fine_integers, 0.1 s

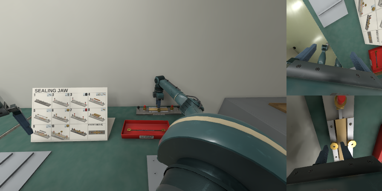R 400 -654 881, -1 0 -100, -71 71 1, 39. L 479 43 1087, 0 0 -100, 0 -100 0, 110. Base. Head -51 28. Camera 87 -71 1310, 55 -69 -47, -78 -63 0
40007,-65404,88135,11997,-28941,-88,3949,47878,4328,108750,31416,4,-5,11000,0,0,0,-8952,4844

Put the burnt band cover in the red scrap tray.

38133,-64678,89888,13774,-28133,-85,4221,47866,4342,108760,31414,4,-1,11000,-5,-1,-2,-8944,4841
